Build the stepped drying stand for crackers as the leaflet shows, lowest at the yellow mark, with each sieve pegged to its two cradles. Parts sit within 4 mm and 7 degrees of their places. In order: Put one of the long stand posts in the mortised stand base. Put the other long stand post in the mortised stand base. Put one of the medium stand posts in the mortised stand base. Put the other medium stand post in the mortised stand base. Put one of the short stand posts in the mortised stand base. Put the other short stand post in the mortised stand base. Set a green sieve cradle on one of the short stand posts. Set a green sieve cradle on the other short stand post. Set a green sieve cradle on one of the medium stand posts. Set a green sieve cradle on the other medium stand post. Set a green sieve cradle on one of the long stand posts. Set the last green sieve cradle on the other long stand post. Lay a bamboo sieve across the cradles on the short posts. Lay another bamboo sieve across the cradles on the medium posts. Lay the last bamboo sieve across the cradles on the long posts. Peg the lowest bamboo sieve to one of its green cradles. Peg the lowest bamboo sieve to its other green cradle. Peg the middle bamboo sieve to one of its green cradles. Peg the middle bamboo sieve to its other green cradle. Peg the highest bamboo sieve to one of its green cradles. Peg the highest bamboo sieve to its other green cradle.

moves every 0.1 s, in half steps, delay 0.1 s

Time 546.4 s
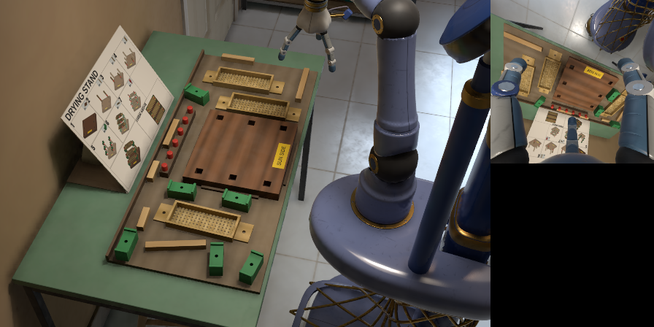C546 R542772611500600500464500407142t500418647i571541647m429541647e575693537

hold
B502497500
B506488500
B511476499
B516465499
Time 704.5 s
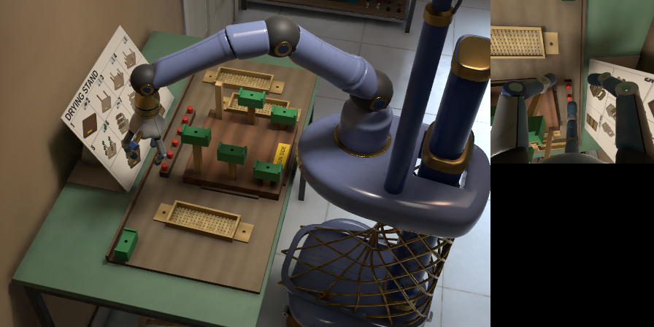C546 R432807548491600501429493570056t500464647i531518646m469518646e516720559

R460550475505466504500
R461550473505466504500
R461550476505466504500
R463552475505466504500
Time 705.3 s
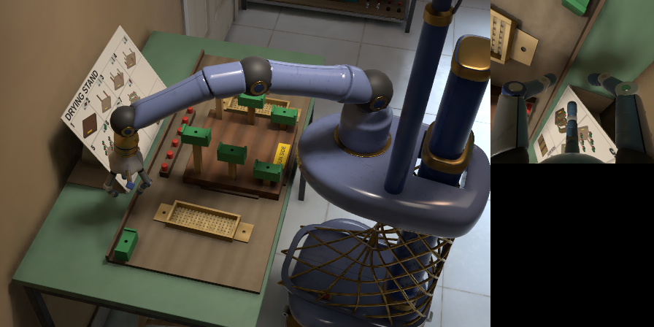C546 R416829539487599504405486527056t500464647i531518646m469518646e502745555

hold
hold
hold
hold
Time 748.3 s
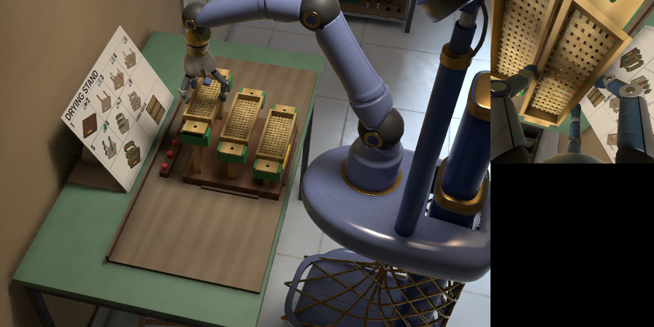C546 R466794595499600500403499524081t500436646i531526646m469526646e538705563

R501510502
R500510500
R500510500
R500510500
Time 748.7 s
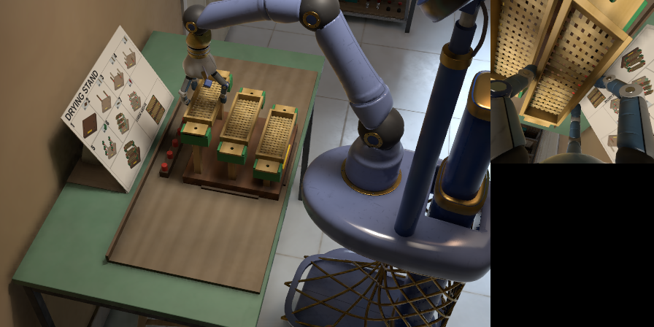C546 R466796595498600501403498524081t500436646i531526646m469526646e538705564

R500506500
hold
Ri497484498m503486498
hold
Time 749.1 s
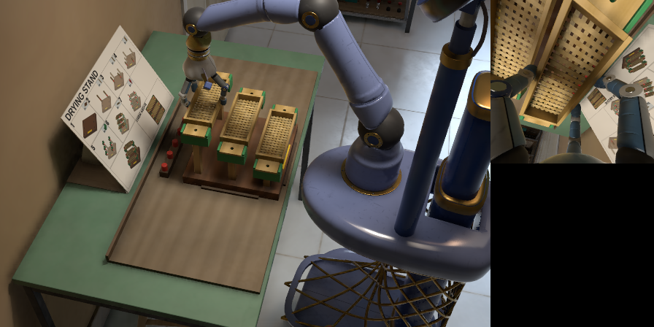C546 R466798595498600501403498524081t500436646i532526646m469526646e537706564

hold
Rt500511501i497494499m502495499
Rt500501500i499500500m500500501
Rt500499500i501501500m499500500
Rt500498500i502500500m498500500
Rt500498500i503500500m498500500
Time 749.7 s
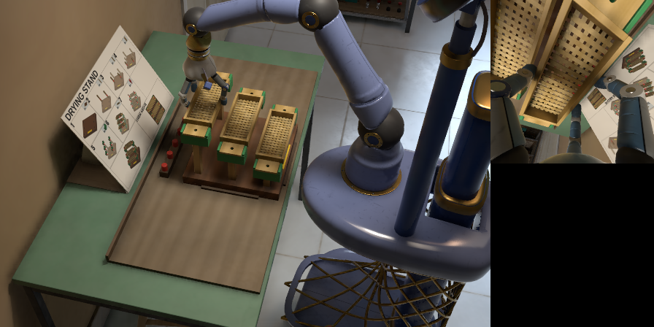C546 R466798595498600501403498524084t500434645i532528646m469527646e537706564

Rt500498500i503500500m497501500
Rt500495500i514504500m485504500
Rt500492501i521506501m478507501
Rt500492501i523507501m476507501
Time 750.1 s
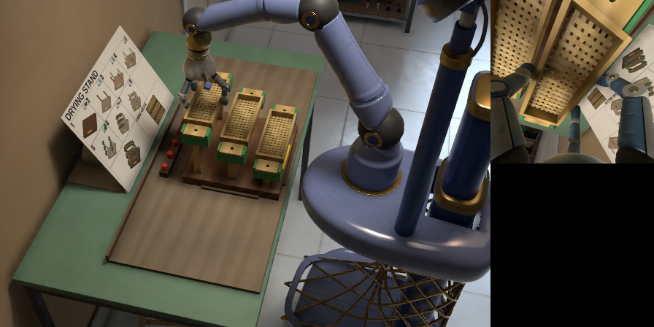C546 R466798595499600501403498524097t500429645i540529646m461529646e537706564

Rt500494501i516505500
Rt500500501
Rt500504500
R500494500t500506500i501500500m498500500
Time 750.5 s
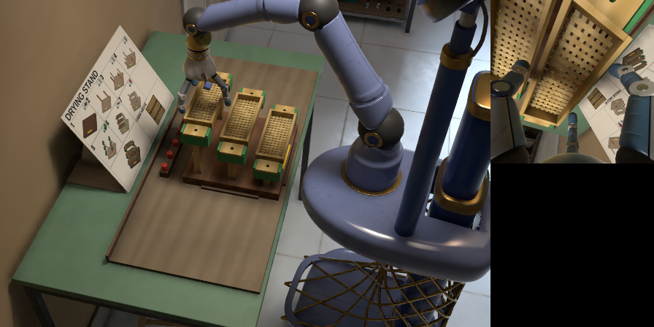C546 R466798595499600501403498524127t500423647i559535647m441535647e537706564

R501472502t500505500
R501448504500504503500t500504500
R493430517497516502500
R481428536496528501500t500503500i497498500m502499500
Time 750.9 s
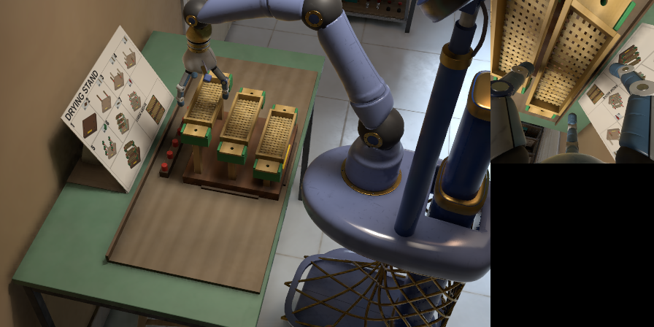C546 R466790596497600500404497527124t500430647i560535647m440535647e539704563

R464446560496532501500t500508500i493495500m507496500
R457468577497534502500t500511500i490494500m509494500
R453492585495534503500t500510500i490494500m509494500
R454512587494534502500t500507500i490494500m509495500
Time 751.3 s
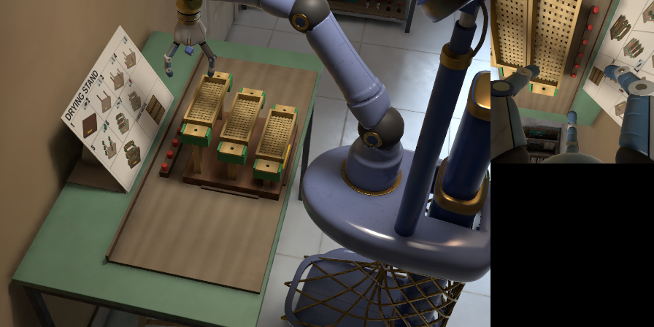C546 R458779609496600498413498550106t500439647i552530647m447531647e533710569

R460538582496534501500t500504500i490494500m510495500
R469562571497534502500t500504500i490494500m510495500
R481582553497534502500t500506500i490494500m510494500
R489594537495534503500t500508500i490494500m510494500
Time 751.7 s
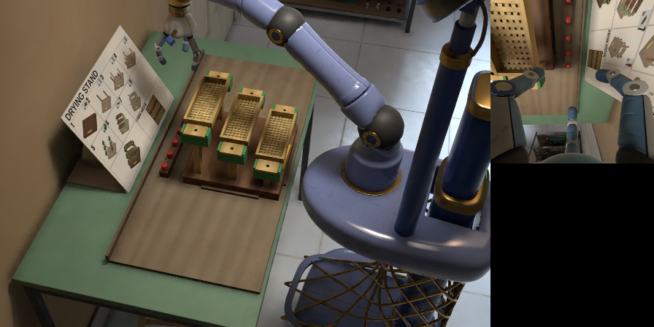C546 R451789626495600495429500570084t500445647i541524647m458525647e522729581

R500600524494534502500t500509500i490494500m510494500
R506602515496534501500t500510500i490494500m511494500
R510600507496534501500t500512500i489494500m511493500
R513598501496534501500t500512500i489494500m511493500
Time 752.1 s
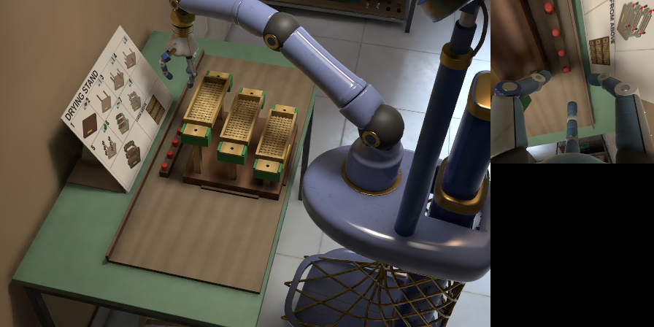C546 R451811630493599493449503586059t500457647i529517647m470518647e520736585

R514588500496530501500t500512500i491495500m511494500
R513574498496524501500t500513500i495497500m506497500
R512556499497518500500t500513500i497498500m504498500
R506538498498512501500t500503499i495497498m506497498
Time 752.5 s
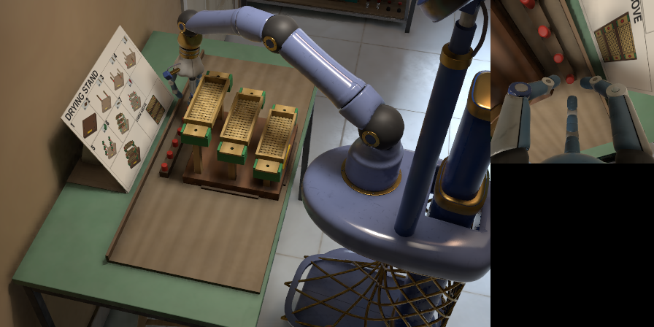C546 R454829630491599491468506595033t500472647i520511647m480512647e519739587

R503518498t500505497i490494495m511494495
R502504499500502500500t500502499i498499499m502499499
Rt500508499i496497499m505497498
R500500500t500510497i492496496m508495496
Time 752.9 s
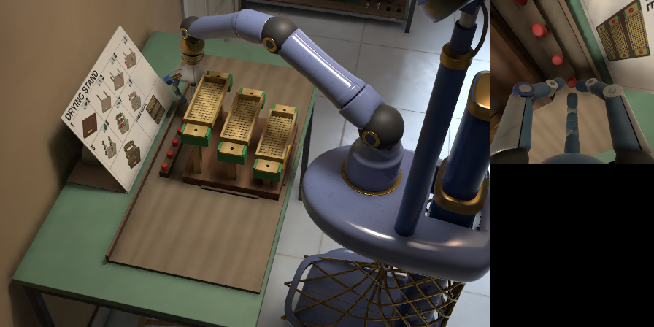C546 R454833630491599490473507596019t500478645i513508644m487508645e519740587

Rt500511495i488493493m512493493
Rt500496502i507504503m493504503
hold
Rm489507505
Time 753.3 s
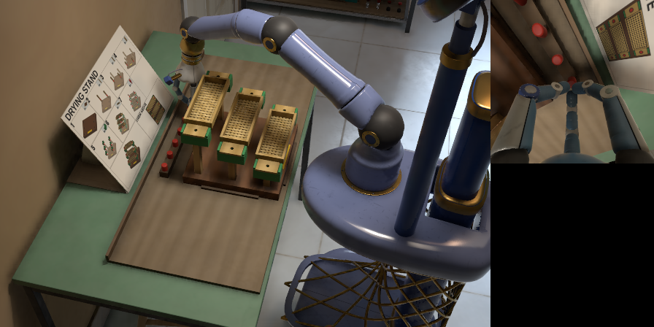C546 R455833630491599490473507596010t500484644i511506643m490506643e519740587

hold
hold
R498510501
R498522501
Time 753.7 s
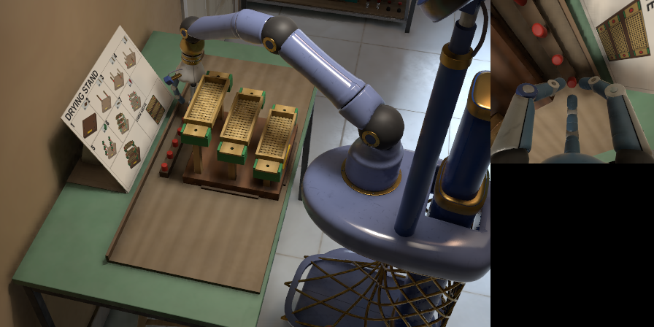C546 R454833630491599491472507596026t500479646i518510647m482510646e519740587

R498524501
R500522500
R500516500
R500512500
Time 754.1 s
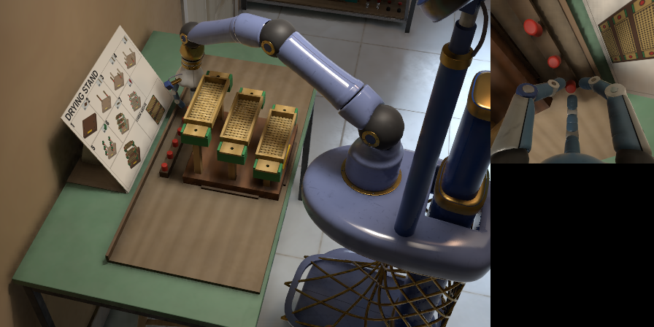C546 R454838630491599490472507596026t500479647i518510647m482511646e518743588

hold
R500502500
Rt500503500i498499500m502499500
Rt500505500i496498500m504498500
hold
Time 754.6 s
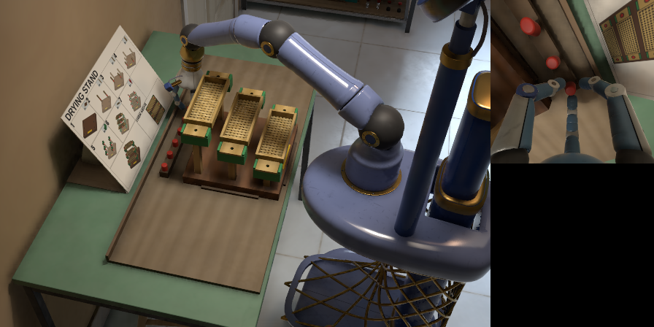C546 R454839630491599490472507596025t500480647i518510647m482510646e518744588

Rt500505500i495498500m504498500
Rt500505500i495497500m504497500
Rt500500499m500499500
Rt500499500
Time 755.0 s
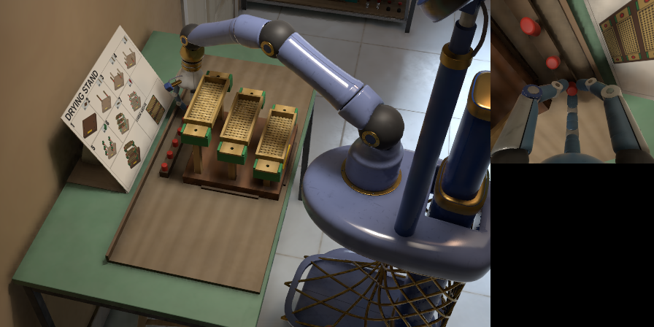C546 R454839630491599490472507596016t500485647i513508647m486509647e518744588

Rt500506498i494497497m507496497
Rt500511496i490495494m513493494
Ri490495494
Ri491494494
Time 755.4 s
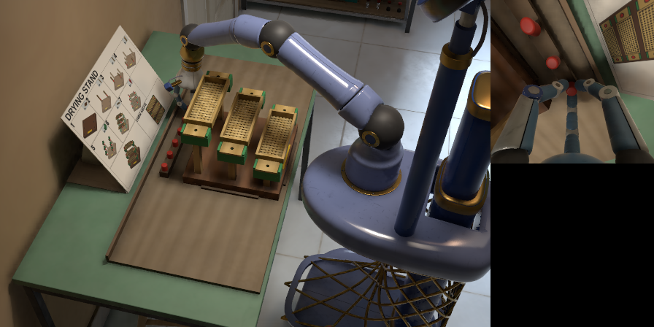C546 R454839630491599490472507596013t500486647i511507647m486508647e518744588

R500500500
hold
R500496500i491495495m511493494
R500474500
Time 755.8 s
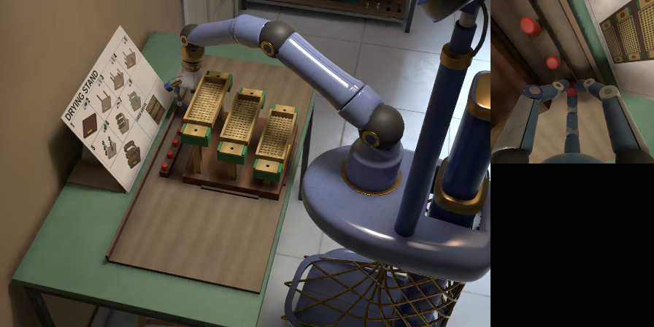C546 R454839630491599490472507596013t500486647i511506646m486508647e518744588

R498446501
R491420501500494500500
R487404502500490500500t500510495i489494494m513492493
R487396502502488499500t500511494i488493493m514491492
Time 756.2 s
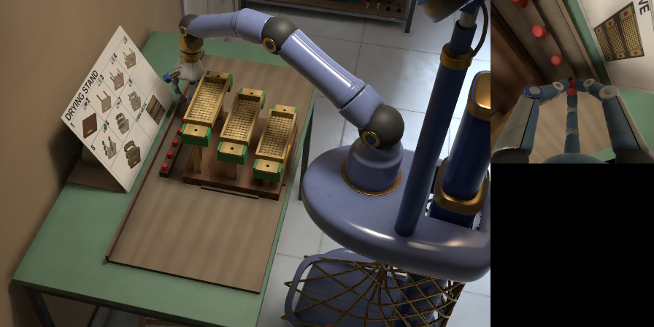C546 R453829630491599490471506595013t500486647i511507646m486508647e519739587

R491396501502488499500t500512494i486492492m516490491
R500396500502488499500
R515398497500488497500
R536406489500488497500
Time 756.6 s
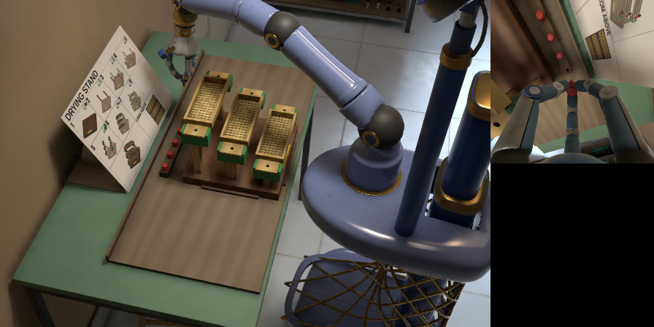C546 R451806630492599491462505593012t500486646i511507646m487508647e520735585

R556418482500488497500
R577438477502486499500
R590460475502486499500
R599478474500488497500
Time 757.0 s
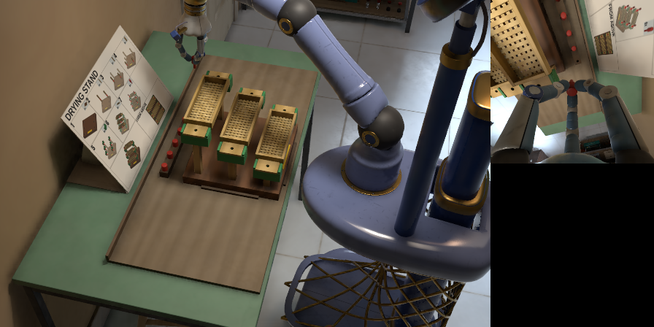C546 R463788627493599492454504589012t500486646i511506646m487508647e530719580

R602492472500488497500
R602504472500488497500
R602510472499488496500
R604514473499488496500
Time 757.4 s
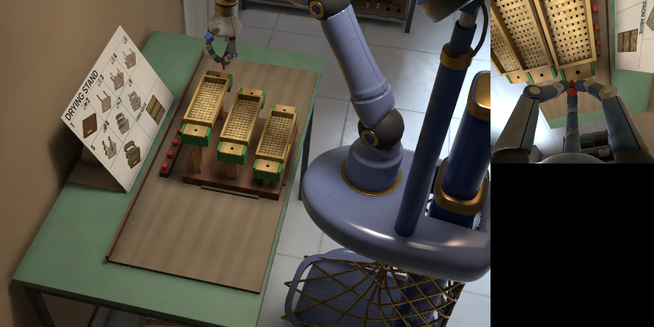C546 R485785621494600493446503584012t500486646i511506646m487508647e546703571

R604520473500488497500
R601528473500488497500
R596536473500486497500
R589550476500486497500
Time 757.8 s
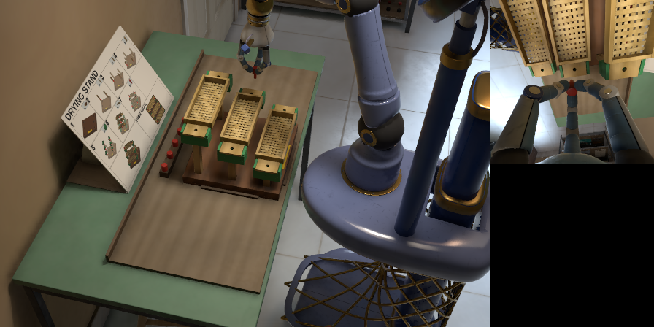C546 R507789615496600493438503579012t500486646i511506646m487508647e560696562

R578562479500488497500
R556568485500490497500i486494492m515489490
R537566491500492497500
R518556494500494497500
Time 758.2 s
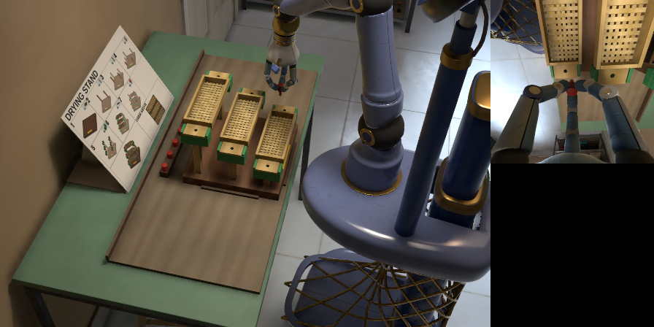C546 R524802610497600493431503572012t500486646i511506646m487508647e565694559

R508542497499496498500
R502522499
R500506500500498500500t499510495i489495494m513491492
Rt499508496i491496495m511492493
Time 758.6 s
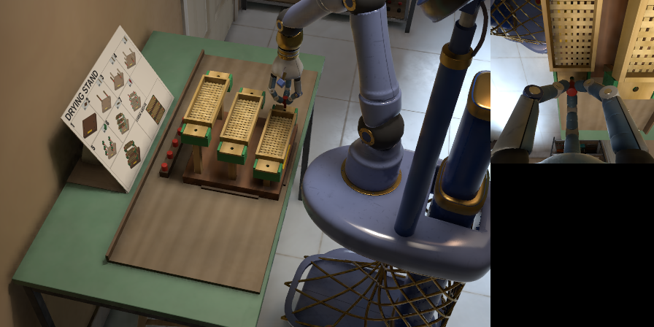C546 R526812609499600492429505570012t500486646i511507646m486508647e562695563

Rm512492493
hold
hold
hold
R500500500501500502500
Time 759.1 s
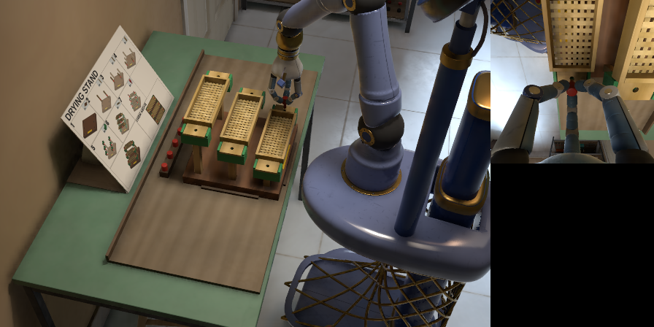C546 R526812609499600493428504570012t500486646i511507646m486508647e562695563

R500504497502500503500
R502506496502500503500
R502508499
R500510500
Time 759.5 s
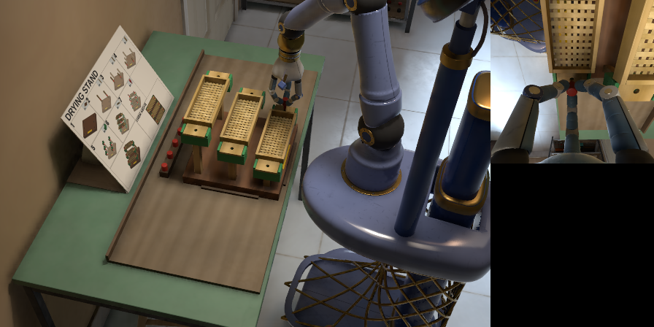C546 R527813609497600494428502570012t500486646i511507646m486508647e563695563

R499510498
R499508498
R500508500
R500510500
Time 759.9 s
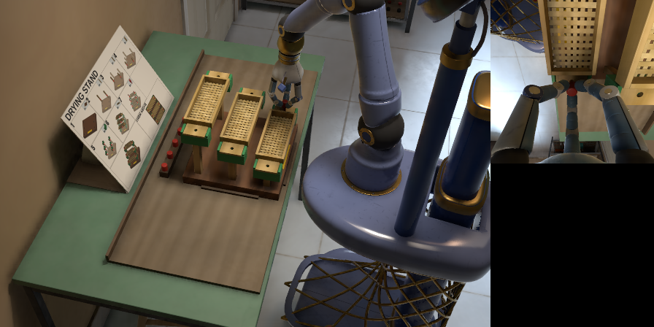C546 R526815609497600494428502570012t500486646i511507646m486508647e562695564

R500510500
R500510500
R500510500t499508496i492496496m513492493
R500510500
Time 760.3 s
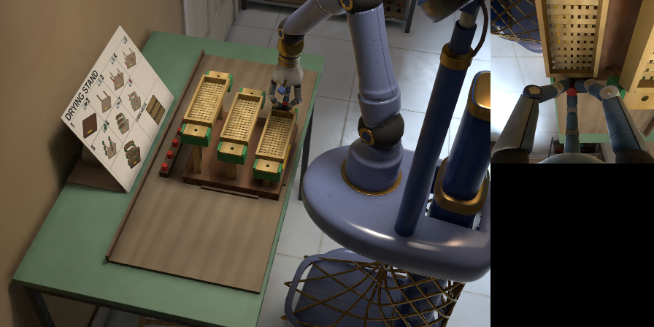C546 R526817609497600494428502570012t500486646i511507646m486508647e561696565

R500508500
R500506500
hold
Rt499509496i491496495m513492492
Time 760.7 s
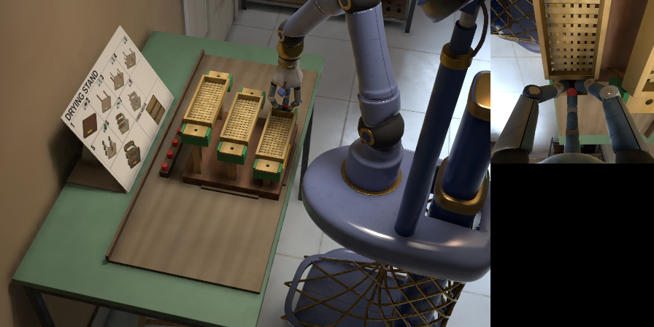C546 R526819608497600494428502570012t500486646i512507646m487508646e560696566

Rt499510495i489495494m514491491
Rt499511495i487494494m516490491
Rt499512494i486494493m516490490
Rt499512494
Rt500506498i493497497m508495496
Rt500499500i500500499m501500500
R501500502i501501500m499500500
Rt500498500i501501500m499501500
R500500500t500498500i501501500m498501500
Rt500498500i502501500m498501500
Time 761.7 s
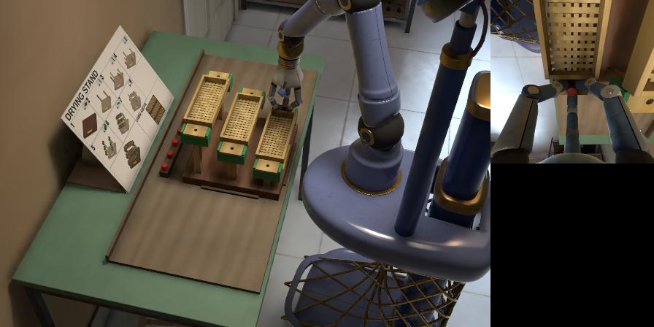C546 R527819609497600494428502570016t500484647i513507646m485509647e560697566

hold
Rt500498500i502501500
Ri502501500
R500484500
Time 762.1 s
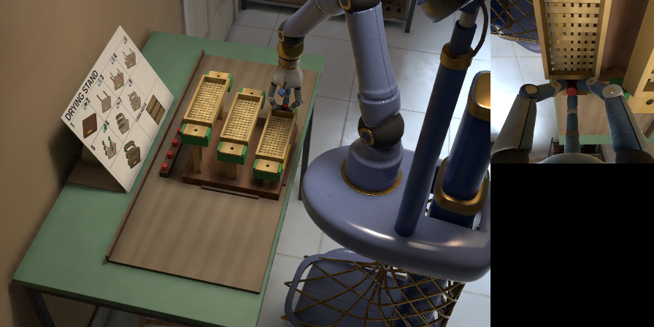C546 R527819609497600494428502570020t500482647i515508646m484510647e560697566

R500458500
R492434499500502500500
R474416499500504497500
R456412500501506494500t500498500i502501500m498501500
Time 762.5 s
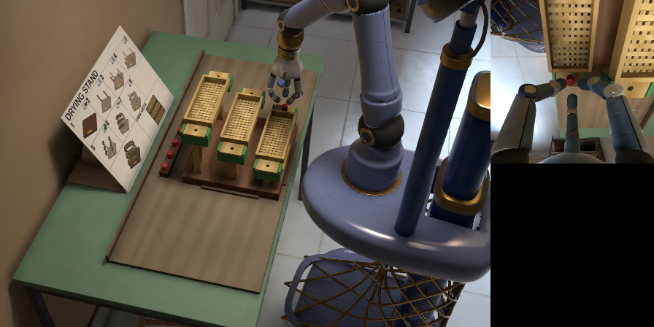C546 R525808609497600494429502570022t500481647i516509646m484510647e564694561

R433422499501506494500
R416438499501506494500
R404452497499506496500
R397464497500506497500
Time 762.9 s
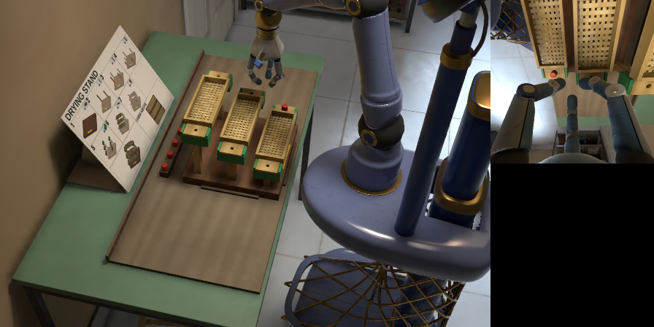C546 R510792608501600496433504574026t500479647i518510646m482511647e562694558

R394474496502506496500
R393482498502506496500
R391486499500506497500
R390488497500506497500
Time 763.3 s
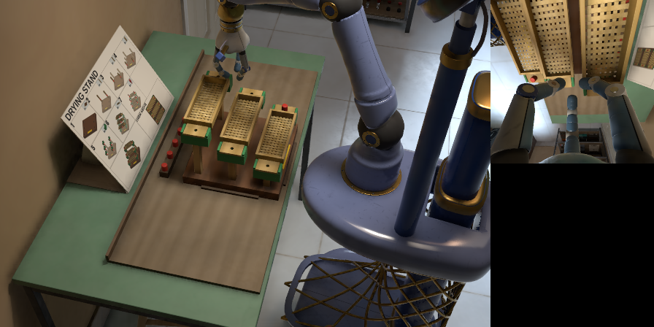C546 R487786608504600496436506577026t500479647i518510646m482511647e549699563

R392494496503506498500
R393504498503506498500
R393514498502506496500
R400534497503506498500
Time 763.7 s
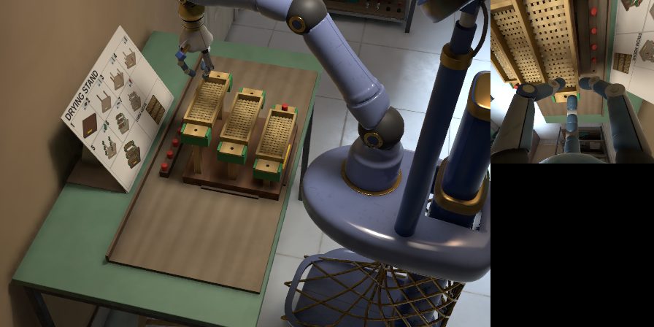C546 R463785608508600497440507580026t500479647i518510646m482511647e531711568

R412560494502506499500
R435580495502506499500
R456598497503506498500
R479606495503506498500
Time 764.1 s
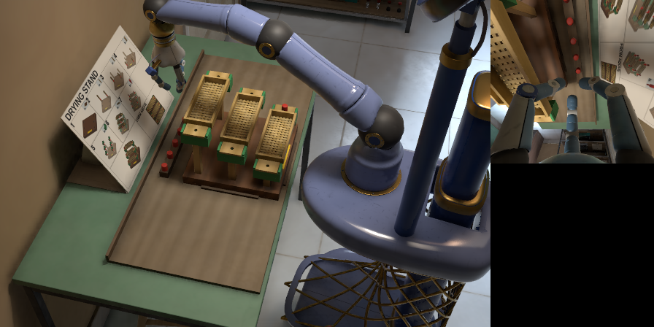C546 R446799607511599498444507583026t500479647i518510646m482511647e514732572

R497610495503506498500
R506602498503506498500
R510592497502504499500
R510574497502504499500
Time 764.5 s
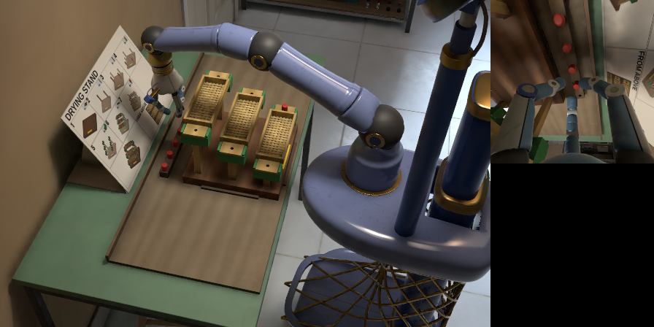C546 R446822606514599500448507585026t500479647i518510646m482511647e510740572

R510554497
R506532498
R503514500
hold
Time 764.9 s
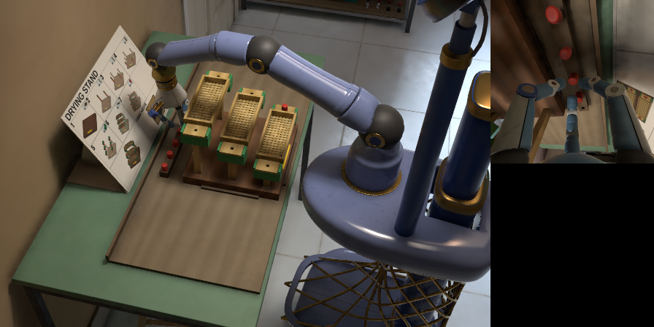C546 R448833605514599500449507586026t500479647i518510646m482511647e508743572

R500500500
hold
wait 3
R500510500502502499500
R500520500
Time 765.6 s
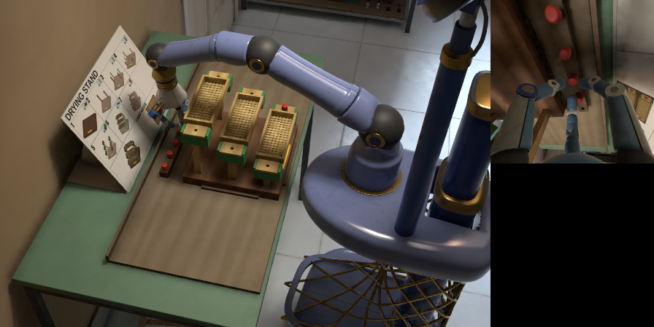C546 R448833605514599500449507586026t500479647i518510646m482511647e508743572

R500522500
R500520500
R500516500
R500512500
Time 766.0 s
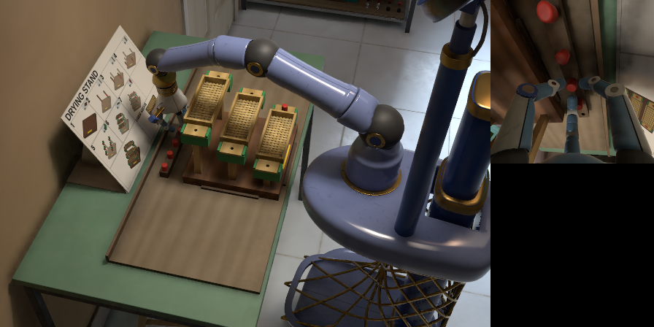C546 R448838605515599501450507586026t500479647i518510646m482511647e507745572

hold
hold
R500500500t500503500i498499500m502498500
Rt500505500i496498500m504497500
Rt500505500m504497500
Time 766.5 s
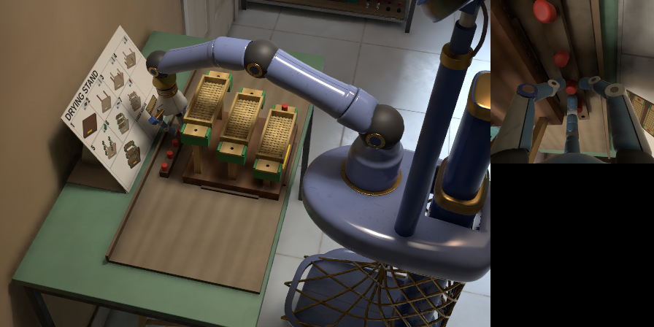C546 R448839605515599501450507586025t500480647i518510646m482510647e507746572

Rt500505500i496498500m505498500
Rt500505500i496498500m505498500
Rt500503500i496498500m505497500
Rt500503499i497499499m504498498
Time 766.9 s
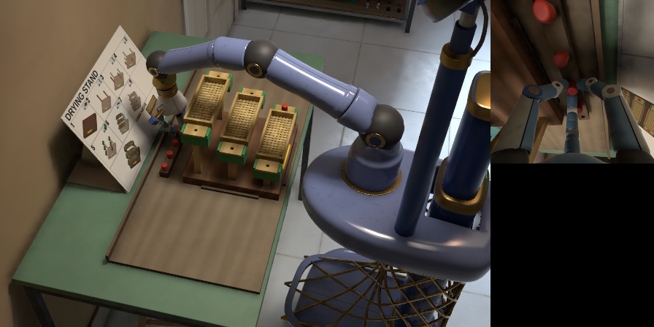C546 R448839605514599501450507586015t500485647i514508647m486508647e507746572

Rt500507496i492495495m509495494
Rt500512494i487492492m514492491
Rt500512493i485492491m515491490
Ri486492492m515491491
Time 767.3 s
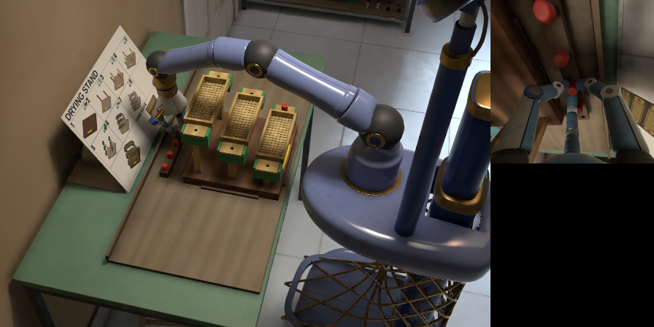C546 R448839605515599501450507586012t500487646i513507646m488507646e507746572

Rt500508496i491495495m510494495
hold
R500494500
R500472500
R499446498500498500500
R493420500498488501500
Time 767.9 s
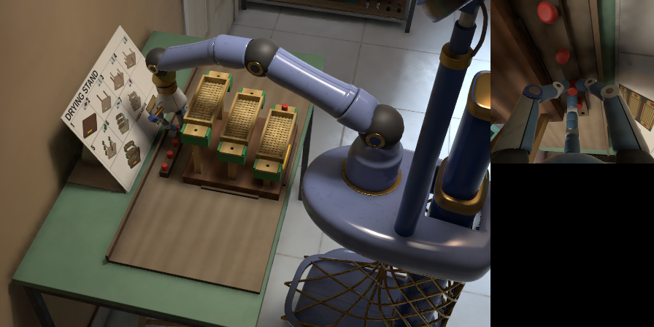C546 R448835605514599501450507586013t500486646i513507646m487507647e507745572

R488402504496476501500
R488394504496472501500t500509496i489494494m512493493
R490394500498472501500t500510495i487493493m513492492
R499394491498472501500t500511494i486492492m515491491
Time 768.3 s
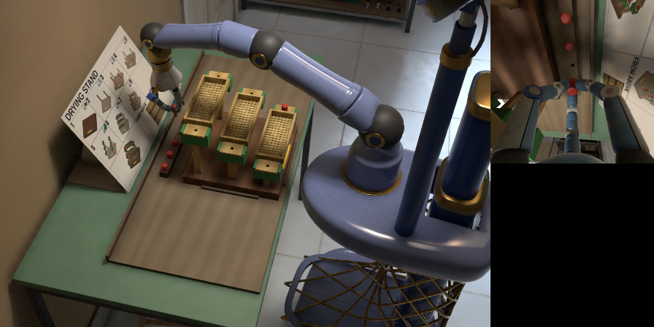C546 R445813606513599501436507576013t500486646i513507646m487507646e510739572

R510398483497472502500
R528404473497472502500m514491492
R544414462497472500500e553418482
R559430451497472500500
